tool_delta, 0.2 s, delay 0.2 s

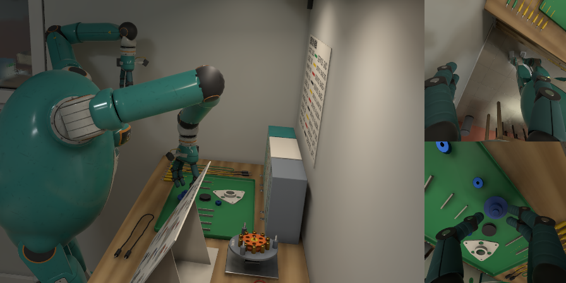R -48 622 1407, 1 100 -1, -70 1 72, 40, tips 0 -29 145, 12 29 147, -12 27 147. L -311 392 1759, 0 100 0, 34 0 -94, 126, tips 0 75 145, 12 -74 147, -12 -74 147. Base. Camera 691, 2 31 95, 100 -7 0

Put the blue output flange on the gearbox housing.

R497500520500500500501t500499500i500500500m500500500 L500500500 B500500500
